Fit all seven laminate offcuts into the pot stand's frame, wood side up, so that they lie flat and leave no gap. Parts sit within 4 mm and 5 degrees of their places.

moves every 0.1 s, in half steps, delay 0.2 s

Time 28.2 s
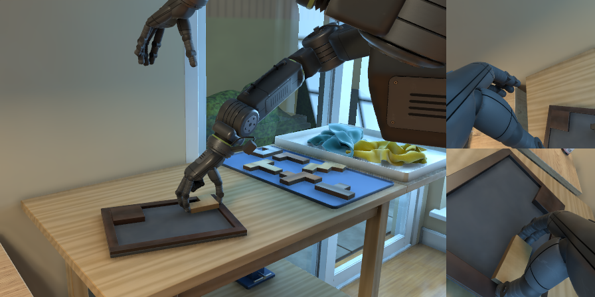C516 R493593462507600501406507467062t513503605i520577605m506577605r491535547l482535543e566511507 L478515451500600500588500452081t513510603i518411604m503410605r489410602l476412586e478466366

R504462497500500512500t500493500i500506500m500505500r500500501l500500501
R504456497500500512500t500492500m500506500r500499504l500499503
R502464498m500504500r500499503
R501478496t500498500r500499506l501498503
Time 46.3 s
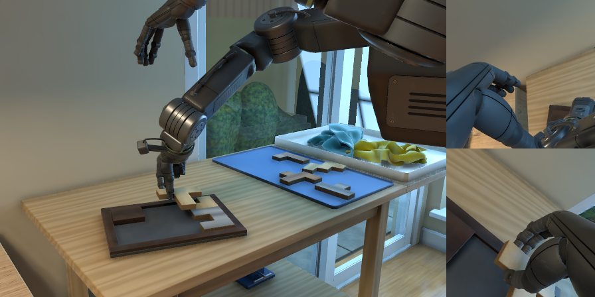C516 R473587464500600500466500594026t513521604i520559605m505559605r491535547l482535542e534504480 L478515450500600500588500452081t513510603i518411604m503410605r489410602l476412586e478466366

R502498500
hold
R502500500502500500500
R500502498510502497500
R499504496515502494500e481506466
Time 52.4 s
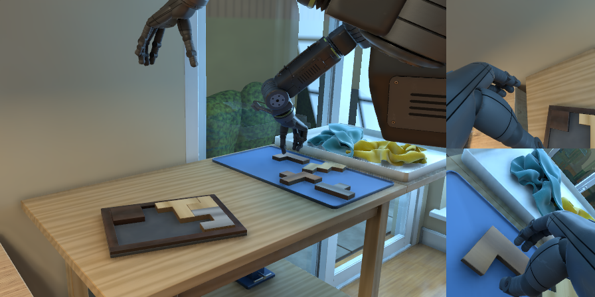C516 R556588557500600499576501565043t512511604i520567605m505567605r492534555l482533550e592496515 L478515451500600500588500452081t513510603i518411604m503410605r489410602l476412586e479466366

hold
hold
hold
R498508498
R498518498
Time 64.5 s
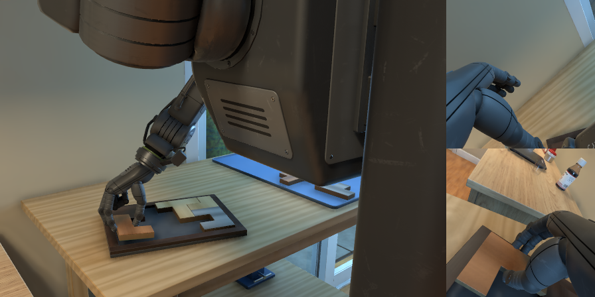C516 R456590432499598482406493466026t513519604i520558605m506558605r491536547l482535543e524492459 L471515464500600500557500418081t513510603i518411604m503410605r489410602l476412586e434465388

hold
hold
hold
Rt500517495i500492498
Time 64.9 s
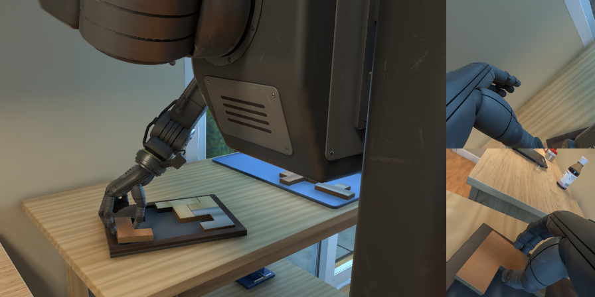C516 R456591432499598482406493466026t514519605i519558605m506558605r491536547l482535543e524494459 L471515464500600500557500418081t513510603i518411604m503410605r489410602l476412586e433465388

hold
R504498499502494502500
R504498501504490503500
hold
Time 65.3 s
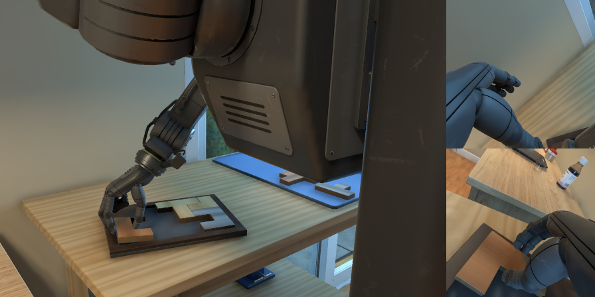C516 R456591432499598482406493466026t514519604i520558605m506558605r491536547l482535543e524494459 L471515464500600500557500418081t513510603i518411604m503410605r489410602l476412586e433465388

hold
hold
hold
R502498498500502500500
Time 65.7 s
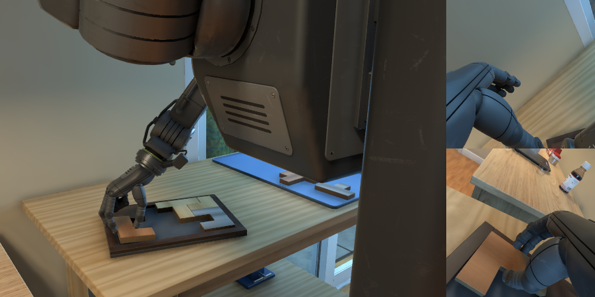C516 R457591432499599484408493462026t513519604i520558605m506558605r491536547l482535543e524493459 L471515464500600500557500418081t513510603i518411604m503410605r489410602l476412586e433465388

R502498498498504500500
hold
R502498500500504500500
R502498498500502500500
hold
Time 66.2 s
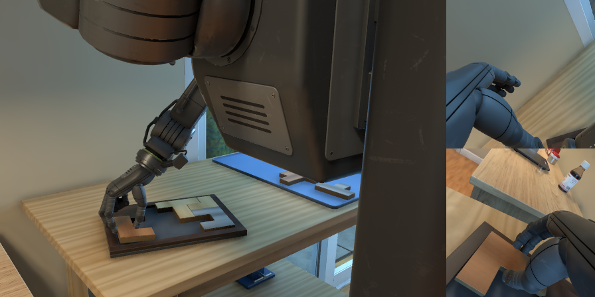C516 R457591432499599483407492463026t513519604i520558605m506558605r491536547l482535543e525494460 L471515464500600500557500418081t513510603i518411604m503410605r489410602l476412586e433465388

hold
R504502497500502500500t500509498i499496499m500496499
R504504499500504500500t499500500i500499500m500499500
R504504499t500499500i500501500m500501500
R504502499502502502500t500499500i500502500m500502500
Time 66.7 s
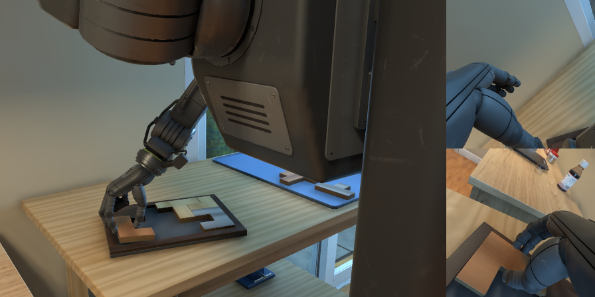C516 R457591432498599483407492464026t513519604i520558605m506558605r491536547l482535543e525494460 L471515464500600500557500418081t513510603i518411604m503410605r489410602l476412586e433465388

R501490496512500500500t501499500i500503500m500503500
R501478496522498497500t500498500i500503500m500503500
R501462494526498497500t500493500i500507500m500507500r500499503l500499503
R503456494526498497500t500494500
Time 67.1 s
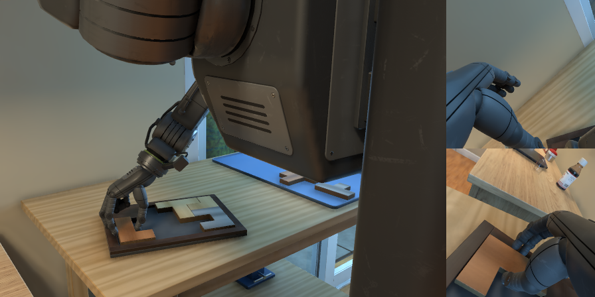C516 R457592432498599485406493465031t513517604i520560605m506560606r491536547l482535543e526495460 L471515464500600500557500418081t513510603i518411604m503410605r489410602l476412586e433465388

R503466494518498498500t500496500r500498506l501498505
Rr500499503l500500503
hold
R502496500r500500502l500500501
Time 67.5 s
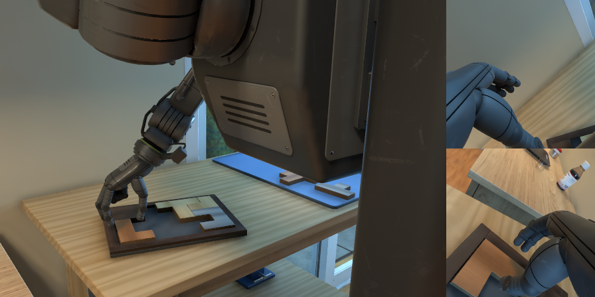C516 R457586432500600498407499464043t513511605i520567606m506567606r491535550l482534546e524487459 L471515464500600500557500418081t513510603i518411604m503410605r489410602l476412586e433465388

Rl500500501
hold
Rr500500502l500500501
hold
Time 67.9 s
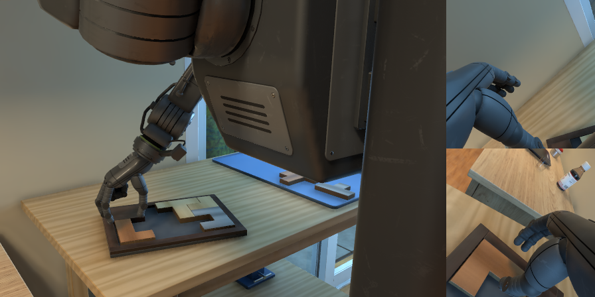C516 R457585432500600500407500464044t513511605i520567605m506567606r491534554l481534548e524485458 L471515464500600500557500418081t513510603i518411604m503410605r489410602l476412586e433465388

Rt500495500i500506500m499506500l501499502
Rt500490500i500511500m499511500l501499501
R500498498t500485500i500515500m500515500
hold
hold
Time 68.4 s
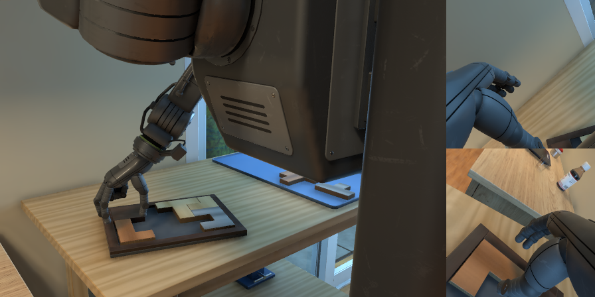C516 R457585432500600500407500464058t513505605i520575606m505575606r491534555l482533550e524485458 L471515464500600500557500418081t513510603i518411604m503410605r489410602l476412586e433465388

R502498500
R502496500
R502494500
R504492499
R506492501500502500500
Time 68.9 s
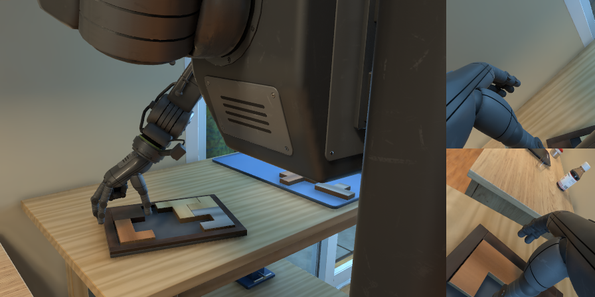C516 R457585432500600500407500464075t513495605i520583606m506583606r491534555l482533550e524485458 L471515464500600500557500418081t513510603i518411604m503410605r489410602l476412586e433465388

R520492516500508500500e529504522
R546494540500518500500
R580498568500530500500
R607500593500540500500
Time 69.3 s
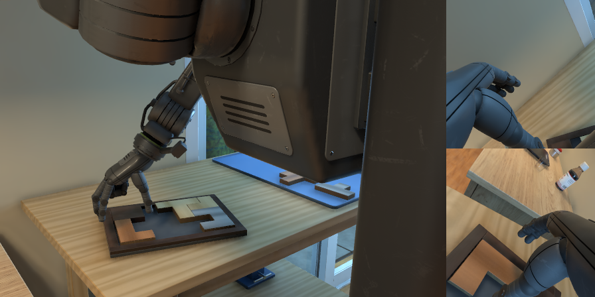C516 R458584433500600500406500465075t513495605i520583606m506583606r491534555l482533550e525484459 L471515464500600500557500418081t513510603i518411604m503410605r489410602l476412586e433465388

R625500609500546500500
R632498616500550500500
R634498616500550500500
R632500618500552500500e674532522
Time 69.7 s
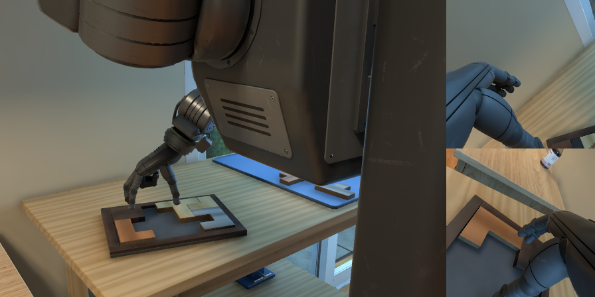C516 R472584446500600500401500483075t513495605i520583606m506583606r491534555l482533550e546490471 L471515464500600500557500418081t513510603i518411604m503410605r489410602l476412586e434465388

R632502616500552498500e674538503 Le501506504
R632502616500552498500e668536488
R634500616500550498500
R632500616502550498500
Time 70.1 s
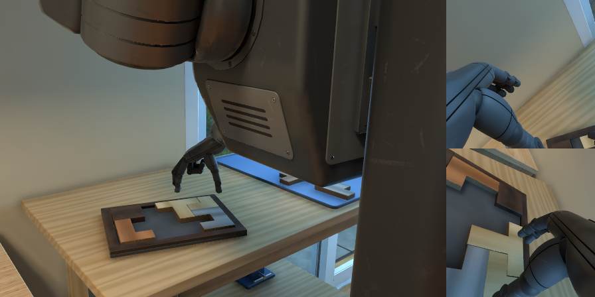C516 R493584465499600500401499512075t513495605i520583606m506583606r491534555l482533550e575495476 L472515464500600500557500418081t513510603i518411604m503410605r489410602l476412586e433466388

R630500616502552498500e620512462
R628500616502552498500
R632502618500552498500
R634502616502552500500
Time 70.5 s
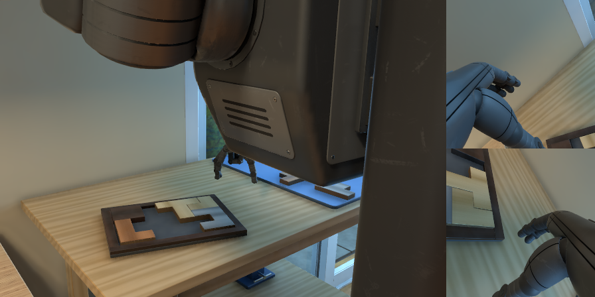C516 R514584484500600499408500539075t513495605i520583606m506583606r491534555l482533550e598498472 L472515464500600500557500418081t513510603i518411604m503410605r489410602l476412586e433466388

R634510614502552500500
R631520610502550500500
R611526594502542500500
R580524568502530498500
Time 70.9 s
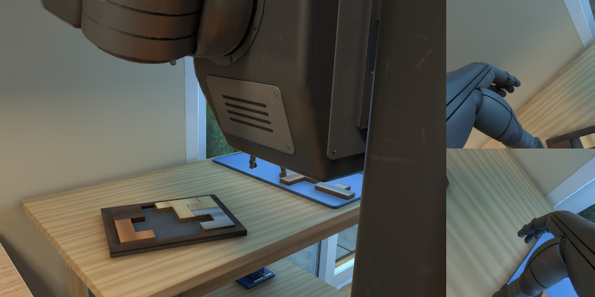C516 R535585503500600499423500563075t513495605i520583606m506583606r491534555l482533550e611499465 L472515464500600500557500418081t513510603i518411604m503410605r489410602l476412586e433465388

R548516542502518498500
hold
R507502507500504500500
hold
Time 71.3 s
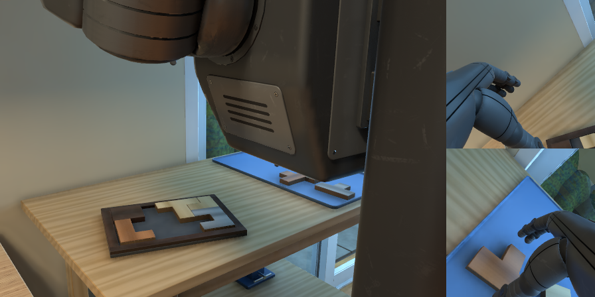C516 R550589516500600499436500577075t513495605i520583606m506583606r491534555l482533550e615500463 L472515464500600500557500418081t513510603i518411604m503410605r489410602l476412586e433465388

hold
hold
hold
R499498496
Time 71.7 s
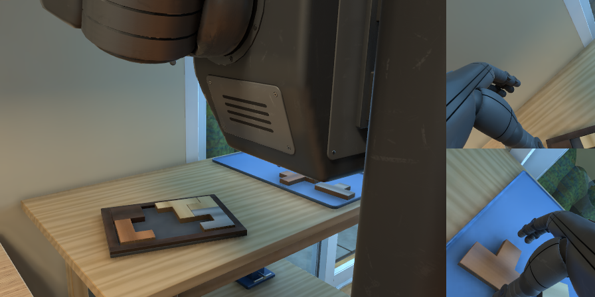C516 R551589517500600499438500578075t513495605i520583606m506583606r491534555l482533550e614500463 L472515464500600500557500418081t513510603i518411604m503410605r489410602l476412586e433465388

hold
R497498494
hold
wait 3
R500508498502500500500
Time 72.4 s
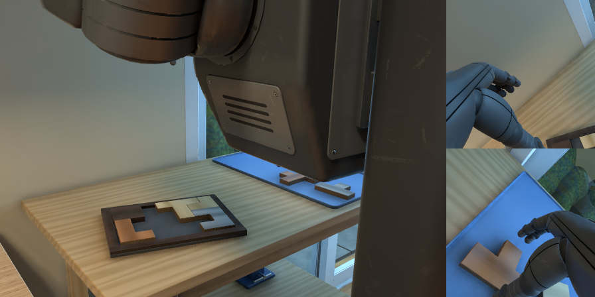C516 R550589517500600499438500578075t513495605i520583606m506583606r491534555l482533550e614501463 L472515464500600500557500418081t513510603i518411604m503410605r489410602l476412586e433465388

R500518498
R500526498
R500526498
R500518498
hold
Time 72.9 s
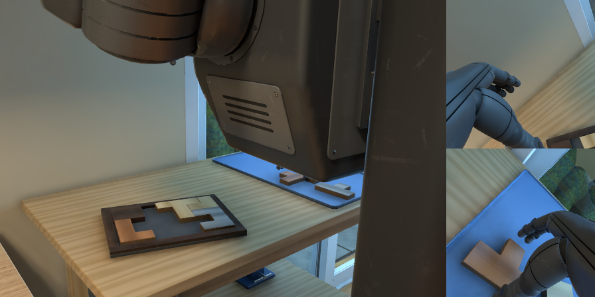C516 R550592517500600500438500578075t513495605i520583606m506583606r491534555l482533550e613502464 L472515464500600500557500418081t513510603i518411604m503410605r489410602l476412586e433465388

hold
hold
hold
hold
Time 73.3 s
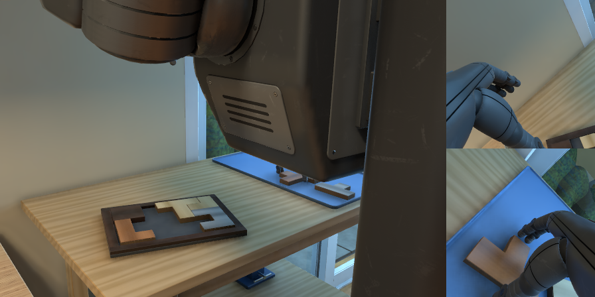C516 R550594517500600500438500578075t513495605i520583606m506583606r491534555l482533550e613503464 L472515464500600500557500418081t513510603i518411604m503410605r489410602l476412586e433465388

hold
R500498500
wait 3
R499502496t500503500i500498500m500498500
R497504496t500508500i500492500m500493500
Rt500511500i500489500m500489500
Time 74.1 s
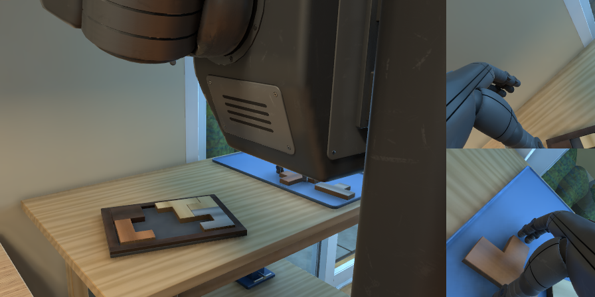C516 R550594517500600500438500578075t513495605i520583606m506583606r491534555l482533550e612503464 L472515464500600500557500418081t513510603i518411604m503410605r489410602l476412586e433465388

Rt500503500i499500500m500499500
Rt500508500i500498500m500497499r500500499l500500499
R499498496t500515500i499494500m500495499r500500497l500500498
R499494496t500518499i500491500m500492499l501500498
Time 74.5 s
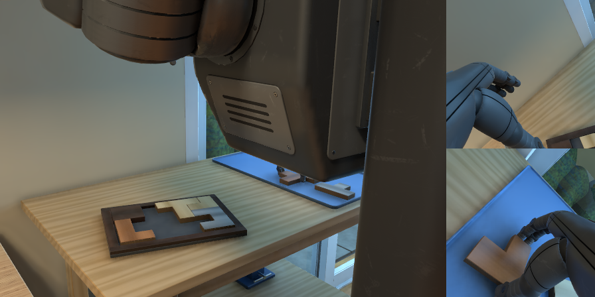C516 R550595517500600500438500578061t513502605i520576606m506576606r491534555l482533550e612504464 L472515464500600500557500418081t513510603i518411604m503410605r489410602l476412586e433465388

R499488496t501518499i500490500m500490499l501500498
R497472496500498500500r500500498l501500498
R495458493500494500500i499490500r500500498
R483448476500480500500t501518499m499490499r500500498l500500498
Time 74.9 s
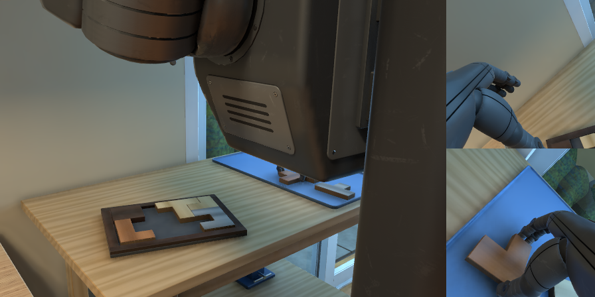C516 R550594517500600500438500578058t513505605i520576606m506576605r491534553l483533547e613503464 L472515464500600500557500418081t513510603i518411604m503410605r489410602l476412586e433465388

R470446459500464500500e517478492
R456454439500444500500r500500498l500500498e511488494
R444466425500428500500
R437478417500420500500
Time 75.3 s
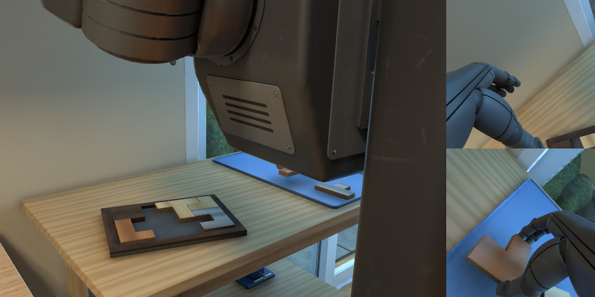C516 R548587515500600500431500573058t513505605i520575605m505576605r491534551l482533546e615500463 L472515464500600500557500418081t513510603i518411604m503410605r489410602l476412586e433465388

R433488416500416500500m500491499r500501498l500501499
R433494416498416502500
R430496414498412502500
R430496410498410502500
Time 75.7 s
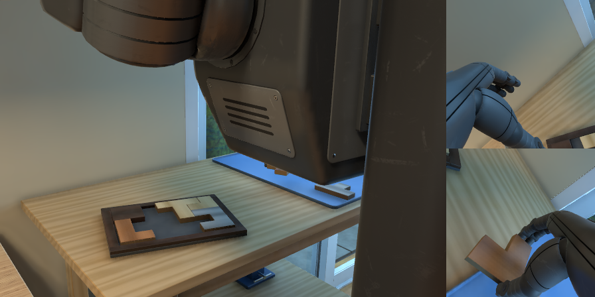C516 R539583503501600500408501540058t513505605i519575605m505575605r492534549l482533544e615498464 L472515464500600500557500418081t513510603i518411604m503410605r489410602l476412586e433466388

R425496405498406502500
R423498401498402502500
R420498399498400502500
R420498399498400500500e408524534
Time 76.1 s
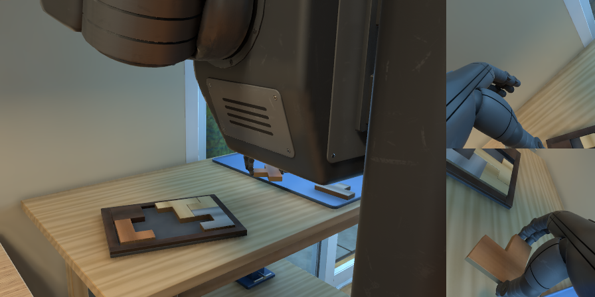C516 R529583490501600500400501492058t513505605i519575605m505575605r492534548l482534544e609501467 L472515464500600500557500418081t513510603i518411604m503410605r489410602l476412586e433466388

R420498399498400500500
R423498401500400500500
R423498401500400500500e378518522
R423498401500402500500
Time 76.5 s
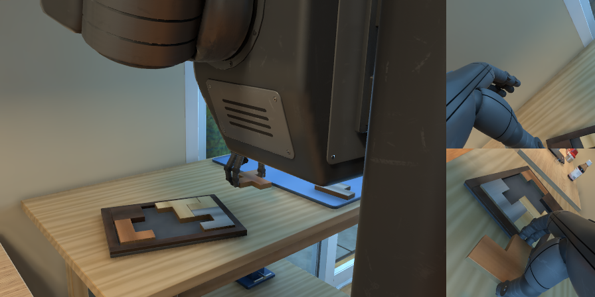C516 R514583473500600500423500436058t513505605i519575605m505575605r492534548l482534543e592506473 L472515464500600500557500418081t513510603i518411604m503410605r489410602l476412586e433466388

R423500401498402500500
R425500403498402500500e350512497
R425500405500402500500
R426508409500406500500e343506472
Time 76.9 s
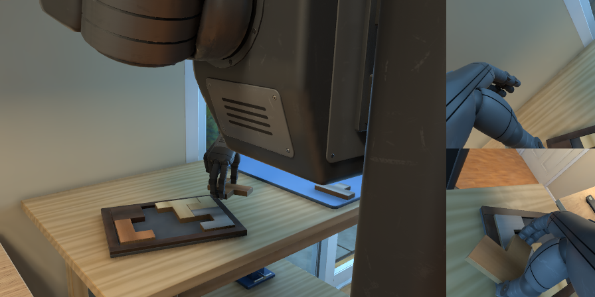C516 R504583459500600500462500408058t513505605i519575605m505575605r492534548l482534543e576508475 L472515464500600500557500418081t513510603i518411604m503410605r489410602l476412586e433466388

R430518412500412500500e343504460
R447520430500432500500
R465516452500454500500
R482510474500476502500
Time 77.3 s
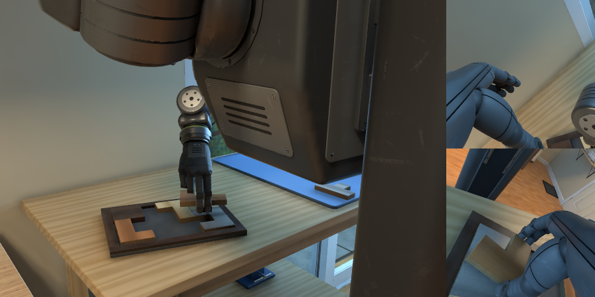C516 R492585445500600500514500401058t513505605i519575605m505575605r492534548l482534543e552510472 L472515464500600500557500418081t513510603i518411604m503410605r489410602l476412586e433466388

hold
hold
hold
hold
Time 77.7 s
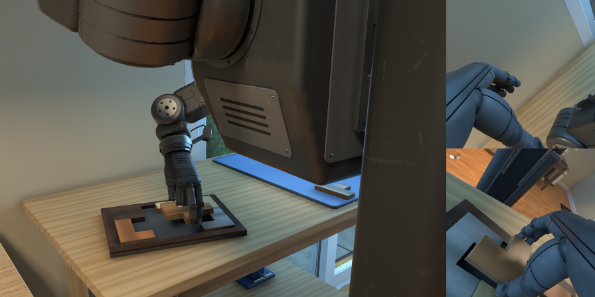C516 R487587439500600500533500406058t513505605i519575605m505575605r492534548l482534543e542511468 L472515464500600500557500418081t513510603i518411604m503410605r489410602l476412586e433466388

hold
R502498498
R502498498502500500500
R504504497507498505500
R504508497509498509500e504492503
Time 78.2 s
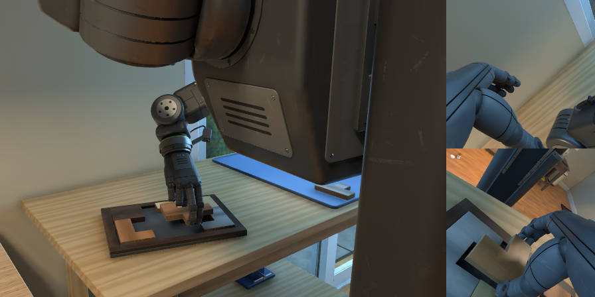C516 R487587439500600500534500406058t513505605i519575605m505575605r492534548l482534543e542511468 L472515464500600500557500418081t513510603i518411604m503410605r489410602l476412586e433466388

R504512499509498509500
R502512500
hold
hold
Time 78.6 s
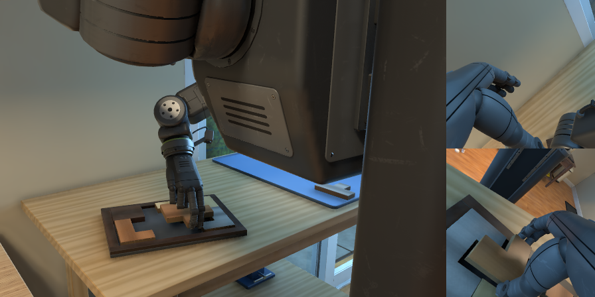C516 R487589439496600504534505406058t513505605i519575605m505575605r492534548l482534543e542510468 L472515464500600500557500418081t513510603i518411604m503410605r489410602l476412586e433466388

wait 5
R504500497
hold
hold
hold
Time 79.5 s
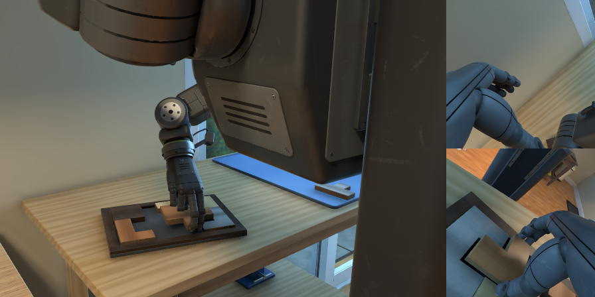C516 R487590439495600504534506406058t513505605i519575605m505575605r492534548l482534543e542510468 L472515464500600500557500418081t513510603i518411604m503410605r489410602l476412586e433466388

R502504500498500502500t500514499i500493500m500493499r500501499l500501500
R504508499t500505500i500498500m500498500r500501500
Rt500499500i500501500m500501500r500499500l500499500
R502502498t500499500i500502500r500499500l500499500
R502490498498500498500t500498500i500502500m500502500
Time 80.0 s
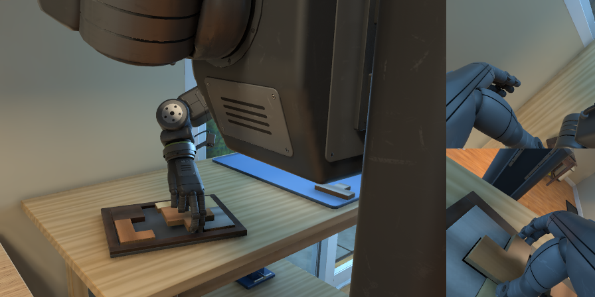C516 R488591439495600504534505406059t513504605i520576605m505576605r492535548l482535543e543511468 L472515464500600500557500418081t513510603i518411604m503410605r489410602l476412586e433466388

R499480496495500495500t500498500i500502500m500502500
R500468498495500491500t500494500i500505500m500506500r500500501l501500501
R500464500495500491500t500494500i500505500m500506500r500500503l501499502e486476500
R500470500t500495500r500500506l501499504
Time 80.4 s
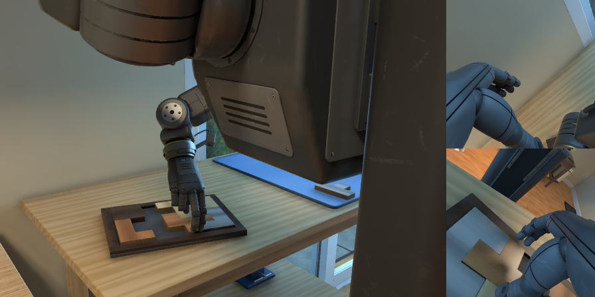C516 R488589439496600502534503406065t513501605i520579605m505578605r492534548l481534543e543511468 L472515464500600500557500418081t513510603i518411604m503410605r489410602l476412586e433466388

R502482500497500496500
hold
R502496498r500500502l500500501
Rr500500502l500500502
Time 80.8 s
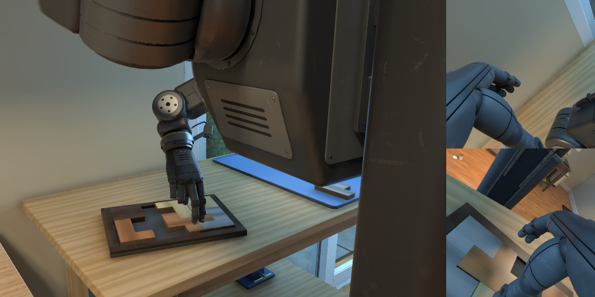C516 R488585439500600500535500406076t513495605i520583605m505584605r492534553l482532547e542507468 L471515464500600500557500418081t513510603i518411604m503410605r489410602l476412586e433466388

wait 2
R502496500l500500501
R502492500
R504490501
R509490507500506500500
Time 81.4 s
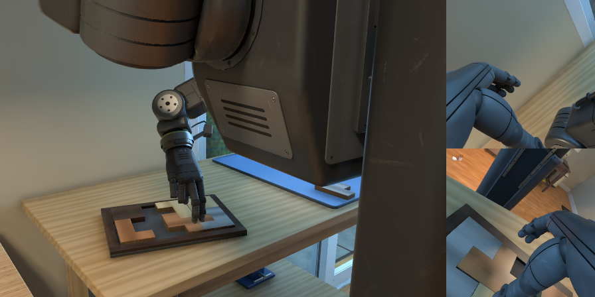C516 R488585439500600500535500406076t513495605i520583605m505584605r492534555l482532550e542507468 L472515464500600500557500418081t513510603i518411604m503410605r489410602l476412586e433466388

R528494527500522500500
R549498552500540500500e576490528
R575500579500562500500
R592500601500576500500
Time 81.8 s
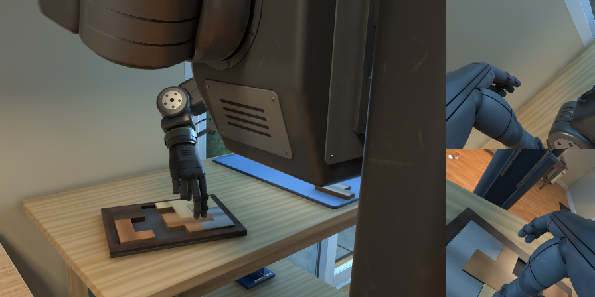C516 R490584442500600500529500404076t513495605i520583605m505584605r492534555l482532550e544506470 L471515464500600500557500418081t513510603i518411604m503410605r489410602l476412586e433466388

R604498614500586500500e656486524
R608498619500590500500
R610498619500592500500
R610500619500592500500e642488488
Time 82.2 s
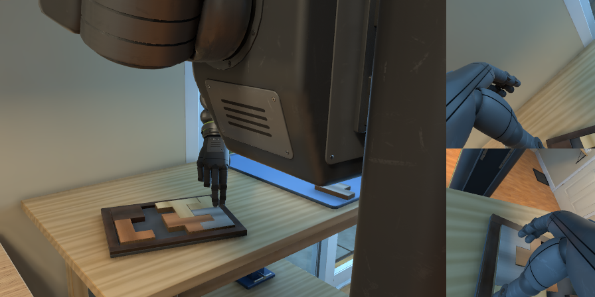C516 R504584458500600500488500401076t513495605i520583605m505584605r492534555l482532550e565505475 L472515464500600500557500418081t513510603i518411604m503410605r489410602l476412586e433466388

R611500621500592498500
R609500623500592498500
R609500621500592500500
R609498621502592500500e590494466
